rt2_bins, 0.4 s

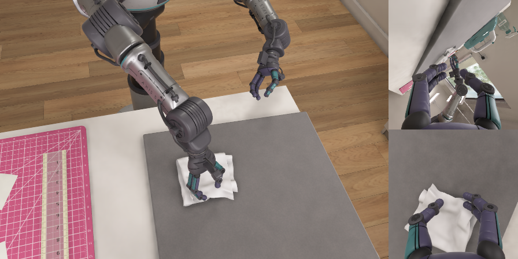R 479 -410 905, 39 -15 -91, -41 -91 -3, 27, tips 0 -19 96, 8 19 97, -8 19 96. L 466 -133 921, 23 -93 -29, 74 -3 67, 18, tips 0 15 96, 8 -14 97, -8 -14 97. Camera 583 -679 1510, -28 51 -82, 85 52 3

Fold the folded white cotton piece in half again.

0 136 139 128 125 110 172 173 128 128 128 128 128 128 128 128 128 128 128 128 128 128 128 200 128 128 128 128 128 128 128 128 128
